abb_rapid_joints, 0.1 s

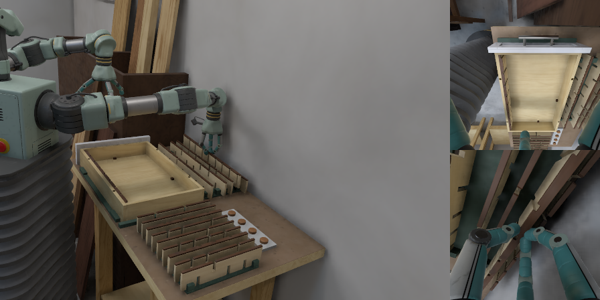R joints 103 56 -121 51 -100 94 -170, 535 -578 88, 0 0 -100, 69 -73 0, 5, tips 0 -16 146, 3 5 145, -7 5 143. L joints 105 -8 -80 70 -124 128 18, 462 -130 266, 0 0 -100, 96 -29 0, 142, tips 0 109 127, 95 -55 129, -95 -55 129. Torso joints 380. Base. Camera -1007 -820 715, 92 11 -37, 15 -98 11
T_ROB_R: MoveAbsJ [102.8,56.3,-120.8,51.5,-100.1,94.2,-170.1], vmax, fine, tool0;
T_ROB_R: g_MoveTo 5.1;
T_ROB_R: Set_thumb [0.0,-16.4,146.2];
T_ROB_R: Set_index [2.8,5.4,145.0];
T_ROB_R: Set_middle [-7.2,5.5,143.3];
T_ROB_L: MoveAbsJ [105.4,-8.1,-79.5,70.3,-124.5,128.3,18.3], vmax, fine, tool0;
T_ROB_L: g_MoveTo 142.1;
T_ROB_L: Set_thumb [0.0,109.2,127.0];
T_ROB_L: Set_index [94.9,-54.9,129.0];
T_ROB_L: Set_middle [-94.9,-54.8,129.0];
Set_torso [379.6];
Set_base [0.0,0.0,0.0];

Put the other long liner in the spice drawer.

T_ROB_R: MoveAbsJ [103.6,56.4,-121.1,51.8,-100.4,94.9,-170.1], vmax, fine, tool0;
T_ROB_R: g_MoveTo 20.6;
T_ROB_R: Set_thumb [0.0,9.1,131.2];
T_ROB_R: Set_index [-22.7,-13.8,120.4];
T_ROB_R: Set_middle [16.7,-9.4,122.8];
T_ROB_L: MoveAbsJ [105.4,-8.1,-79.5,70.3,-124.5,128.3,18.4], vmax, fine, tool0;
T_ROB_L: Set_thumb [0.0,109.3,126.9];
T_ROB_L: Set_index [95.7,-55.5,128.0];
T_ROB_L: Set_middle [-95.7,-55.4,128.0];
